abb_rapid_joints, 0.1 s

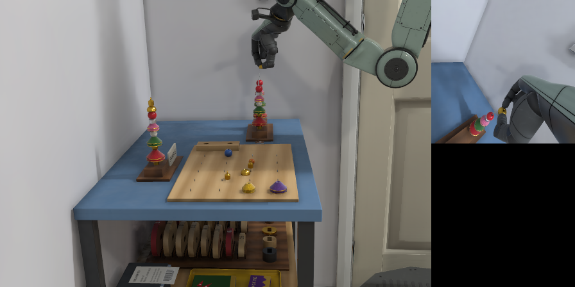R joints 5 7 125 -31 -101 36, 542 -133 951, 4 -6 -100, 57 -82 7, 7, tips 22 37 129, 24 72 131, 8 54 77, -13 52 68. Torso joints 655. Base. Camera 276 1308 1155, 27 -92 -29, -96 -27 -4
MoveAbsJ [4.6,7.3,125.0,-31.2,-101.4,36.0], vmax, fine, tool0;
g_MoveTo 6.8;
Set_thumb [22.4,36.9,128.7];
Set_index [24.0,71.6,130.7];
Set_middle [8.3,54.1,76.9];
Set_ring [-13.3,51.7,68.2];
Set_torso [654.8];
Set_base [0.0,0.0,0.0];

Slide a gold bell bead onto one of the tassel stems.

MoveAbsJ [4.3,7.5,124.2,-31.4,-101.0,36.4], vmax, fine, tool0;
g_MoveTo 0.0;
Set_thumb [22.9,40.9,127.2];
Set_index [25.2,68.0,129.4];
Set_middle [8.3,53.7,77.1];
Set_ring [-13.3,51.8,68.2];
Set_base [0.1,0.0,0.0];
